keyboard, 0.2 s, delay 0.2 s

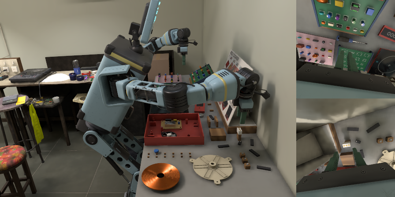R 384 552 990, 1 98 18, -9 18 -98, 44. L 223 476 1716, -1 100 0, -10 0 -100, 12. Base. Camera 673, -3 39 92, 100 7 0

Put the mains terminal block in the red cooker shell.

R> f2
